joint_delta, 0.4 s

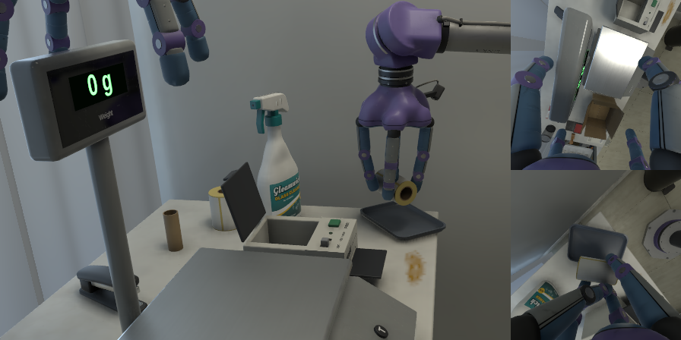R joints 1 54 100 91 -118 -43, 484 -546 865, 4 -6 -100, -1 100 -6, 0, tips 0 28 160, 39 1 191, -8 37 191, -34 4 190. L joints 87 -23 22 54 -141 136, 740 -39 1169, 0 0 -100, -52 -85 0, 195, tips 0 110 179, 110 0 179, 0 -110 179, -110 0 179. Camera 461 436 1224, 27 -91 -32, -96 -25 -9

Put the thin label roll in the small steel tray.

R482454456419561420500t500501500i448523475m535462482r504498499 L501500499500500500500
